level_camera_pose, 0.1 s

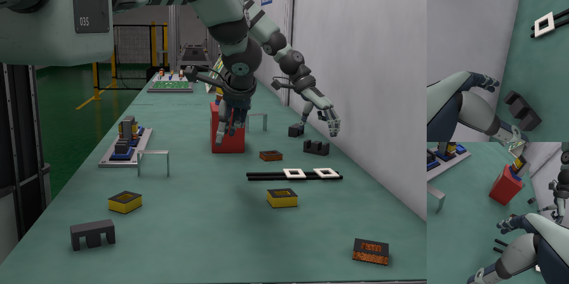R 24 220 871, -21 98 5, 23 0 97, 81, tips 13 -9 104, 20 89 104, 5 88 106, -8 34 55. L 287 276 1167, -1 100 0, -78 -1 63, 81, tips 13 10 104, 20 -88 104, 5 -88 106, -9 -34 55. Base. Camera 342, 0 26 97, 100 -1 0
R506555468479598505523500597081t500500500i500500500m500500500r500500500 L572569542499600500422499563081t500500500i500500500m500500500r500500500 B500500500

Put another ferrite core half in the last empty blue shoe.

Rt500500501i500501500m500499500r500500499 L572572541500600500421500561081
